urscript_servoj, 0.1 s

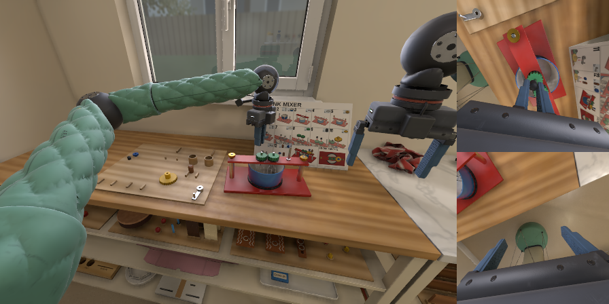R joints 114 49 -85 125 -64 99 -101, 557 -149 261, 0 0 -100, 0 -100 0, 110. L joints 102 42 -87 105 101 -98 -46, 744 150 182, 0 0 -100, 94 -34 0, 15. Torso joints 505. Base. Camera 147 33 461, 82 33 -48, 37 -93 0
servoj([1.9852, 0.8486, -1.4892, 2.1867, -1.1234, 1.7247, -1.7574]) # right
rq_move(0) # right
servoj([1.7817, 0.7376, -1.5129, 1.8371, 1.7681, -1.7136, -0.8025]) # left
rq_move(221) # left
set_torso([0.505])
set_base([0.000, 0.000, 0.0000])

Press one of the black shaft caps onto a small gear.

servoj([1.7764, 0.7139, -1.5098, 1.8279, 1.7639, -1.7090, -0.7886]) # left
rq_move(235) # left
set_base([0.000, 0.000, -0.0003])
